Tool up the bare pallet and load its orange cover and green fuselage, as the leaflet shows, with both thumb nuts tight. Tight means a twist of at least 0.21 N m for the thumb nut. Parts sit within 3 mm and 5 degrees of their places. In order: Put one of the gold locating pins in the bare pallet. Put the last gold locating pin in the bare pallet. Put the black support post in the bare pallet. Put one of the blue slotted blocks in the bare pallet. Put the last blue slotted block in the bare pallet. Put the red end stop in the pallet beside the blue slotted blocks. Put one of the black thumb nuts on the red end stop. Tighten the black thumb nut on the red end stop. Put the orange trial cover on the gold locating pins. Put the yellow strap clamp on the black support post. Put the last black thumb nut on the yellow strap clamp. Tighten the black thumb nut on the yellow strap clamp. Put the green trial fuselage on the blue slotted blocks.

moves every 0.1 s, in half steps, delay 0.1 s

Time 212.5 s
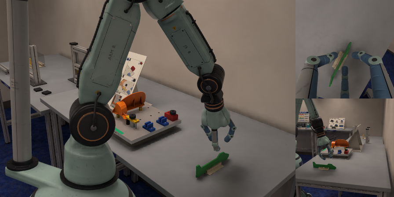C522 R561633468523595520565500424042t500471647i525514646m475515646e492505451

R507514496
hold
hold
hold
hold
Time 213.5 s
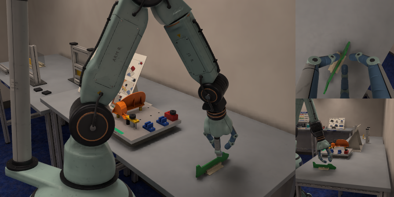C522 R561638468524595520565500424026t500477644i518510644m482510644e498507452

R500528500t500507498i490494496m510495496
R500522500t500494503i508505504m492505504
R501514502
hold
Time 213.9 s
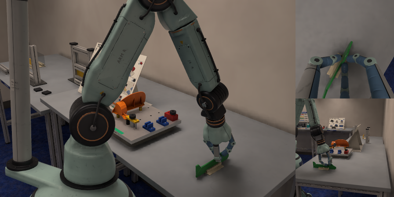C522 R561643468523595520565500424021t500479645i515509644m485509644e502509453

R500502500
hold
hold
hold
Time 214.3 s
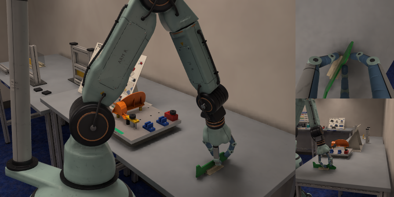C522 R561644468523595520565500424034t500475647i521513647m479512647e502510453

Rt500505500i496497500m504497500
hold
Rt500505500i496497500m504497500
Rt500505500i495497500m505498500
Rt500505500i495498500m505498500
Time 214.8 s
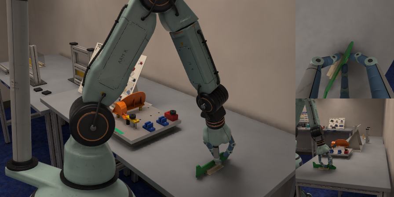C522 R561644468523595520565500424022t500481647i517509647m483509647e502510453

Rt500505500i495498500m505498500
Rt500505500i495497500m505497500
Rt500505500i495497500m505497500
Rt500505500i495497500m505497500
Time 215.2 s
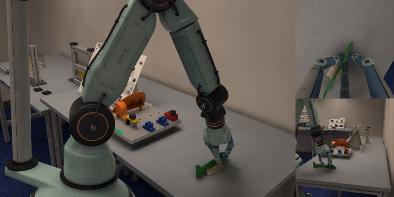C522 R561644468523595520565500424009t500488647i511506647m489507647e502510453

Rt500501500i495497500m505497500
Ri500499499m506496499
Rt500503498i497498498m503497498
Rt500513494i487492492m512492492
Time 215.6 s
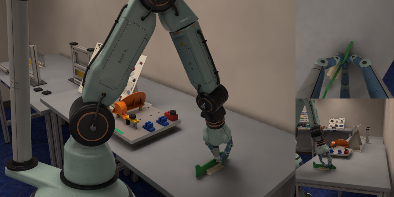C522 R561644468523595520565500424006t500487647i509506647m493505648e502510453

Rt500522488i477486484m521486483
R500498500t500527483i473483476m527482475
R500496500t500525484i473483476
R500492500m526482477
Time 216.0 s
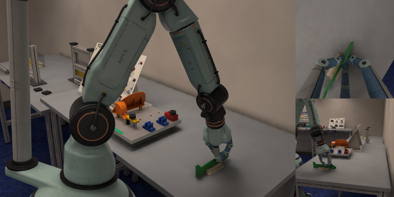C522 R561643468523595520565500424000t500490646i505505645m494505646e502509453

R500486500i474483477
R499478498
R499472498
R500468500
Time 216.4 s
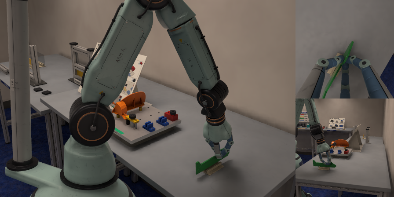C522 R561638468524595520565500424000t500490646i505505645m494505646e498507452

R500472500
R500478500
hold
hold
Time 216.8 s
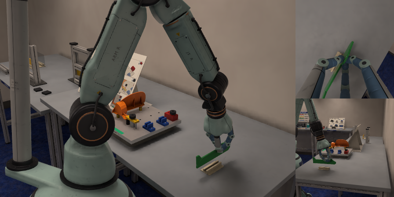C522 R561634468524595520565500424000t500490646i505505645m494505646e494505451

R500500500
Rm525481477
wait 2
R492490508m527483476
R480478520498500499500
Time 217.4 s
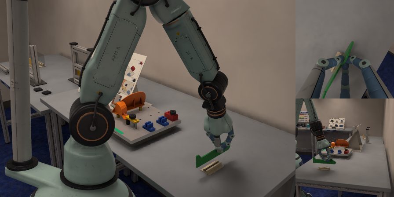C522 R560633469524595520565500424000t500490646i505505645m494505646e493505451

R460464538495500497500
R445456556495502497500
R430454573496502499500
R423458583497500505500
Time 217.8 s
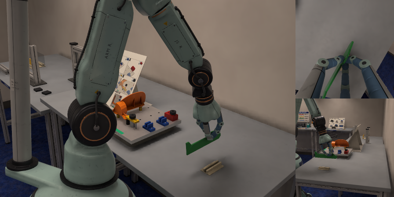C522 R549625480526595517565496424000t500490646i505505645m495505646e479501451

R420466586500500508500
R418472588503500510500
R415480591505500509500
R415486591506500509500
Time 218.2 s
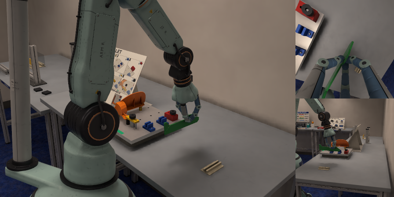C522 R532619500521596518565500424000t500490646i505505645m495505646e470499449

R416498589
R420508586503500505500
R432522572501500504500
R451530555499500504500
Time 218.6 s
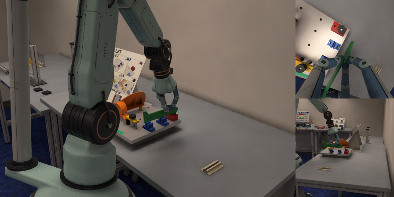C522 R515620517519596519565503424000t500490646i505505645m495505646e470500452

R470528533
R486520516499500502500
R495512505
hold
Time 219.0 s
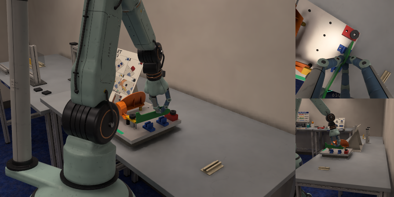C522 R511625522517597518565503424000t500490646i505505645m495505646e473501458

hold
hold
hold
R499502498502498499500
R499506498506498498500
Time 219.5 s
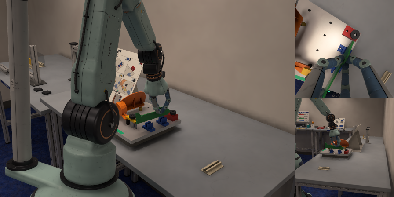C522 R511625522517597518565503424000t500490646i505505645m495505646e473501457

R500508500506498498500
R500510500503498497500
R500512500
R500514500502498499500
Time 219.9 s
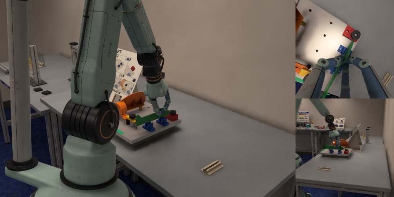C522 R511627522519596522566504425000t500490646i505505645m495505646e473501458

R500516500
R500516500
R499516498
R500516500
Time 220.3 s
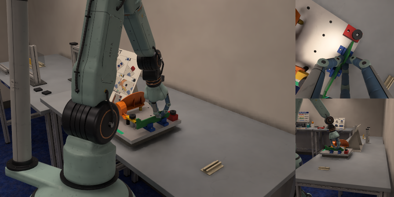C522 R511630522518596523567505426000t500490646i505505645m495505646e474502460

R500510500
hold
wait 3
Rt500513493i486490490m515490490
Rt500499500i499500500m501500500
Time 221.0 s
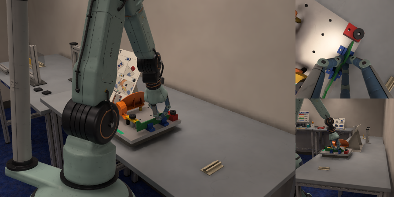C522 R511631522518596523567505426000t500490646i505505645m495505646e475503461

Rt500498500i502501500m498501500
Rt500496500i503502500m497502500
Rt500491500i509504500m490505500
Rt500484499i513506500m487506500
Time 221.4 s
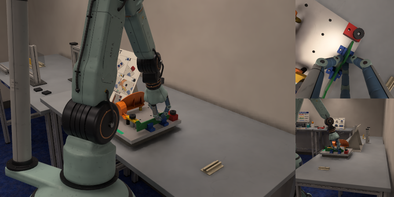C522 R511632522518596523567505426007t500486647i508507646m492507646e475503461

Rt500490500i512505501m488505500
Rt500496500
hold
hold
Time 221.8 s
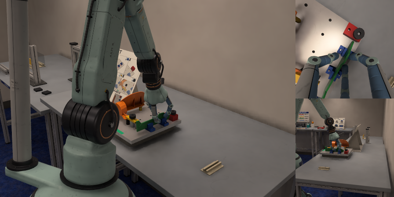C522 R511632522518596523567505426034t500475647i521512647m479513646e475503461

Ri501500500
Ri501500500
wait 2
R500492500t500488500i511506500m489505500
R500482500t500482500i516509500m484508500
R497462497
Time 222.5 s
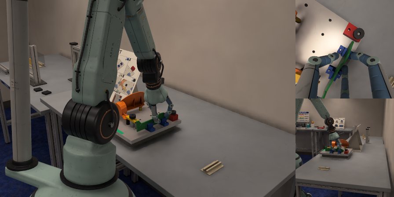C522 R511630522518596523567505426053t500464647i529517647m470517647e474502460

R496442493499500502500m492505500
R492418486499500504500m497502500
R488404480498500507500
R488400478498500507500
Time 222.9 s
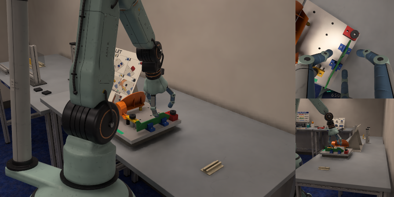C522 R510616520516596522567506426070t500457647i537521647m463521647e467498446

R488408478498500507500
R491430484
R495454491499500504500
R499480496499500502500
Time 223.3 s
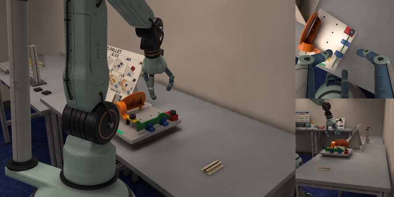C522 R507598515512597522567508426070t500457647i537521647m463521647e460497436

hold
R500500500
hold
hold
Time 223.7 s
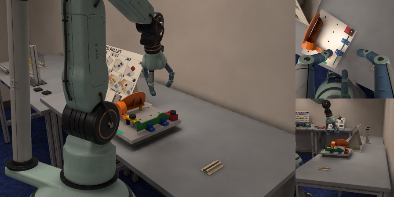C522 R507597515512597521567508426070t500457647i537521647m463521647e460497436

hold
hold
hold
hold
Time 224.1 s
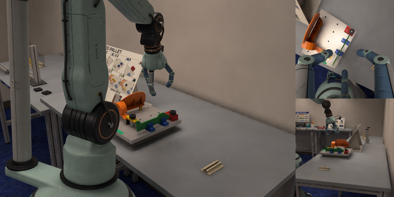C522 R507597515512597521567508426070t500457647i537521647m463521647e460497436

hold
hold
hold
hold
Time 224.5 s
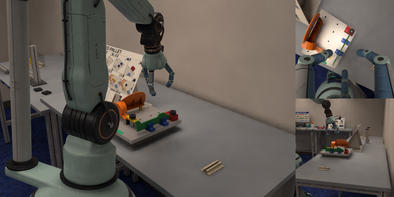C522 R507597515512597521567508426070t500457647i537521647m463521647e460497436

done
